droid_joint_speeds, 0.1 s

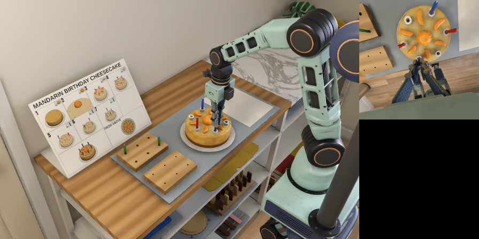R joints -39 14 -44 120 12 50 -11, 416 -2 140, 0 0 -100, -1 -100 0, 8. Torso joints 380. Base. Camera -165 855 1016, 51 -57 -65, -74 -67 1

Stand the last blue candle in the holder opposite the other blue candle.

[0.00, 0.00, 0.00, 0.00, 0.00, 0.00, 0.00, 1.00, 0.000, 0.000, 0.000, 0.00]
